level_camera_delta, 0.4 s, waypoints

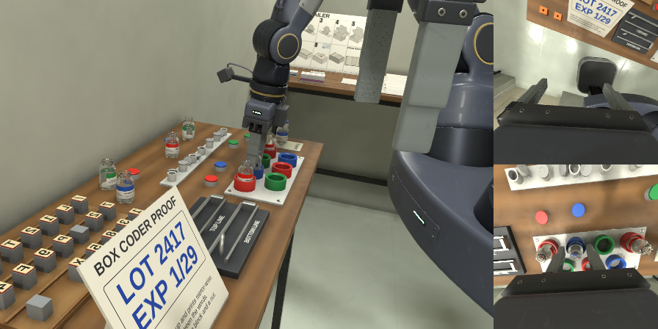R 42 307 779, -8 100 3, 28 0 96, 42. L 108 70 301, 0 100 0, 4 0 100, 110. Camera 353, 3 38 92, 100 -9 0

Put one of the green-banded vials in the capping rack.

R488459496500500501500 L501500500500500500500
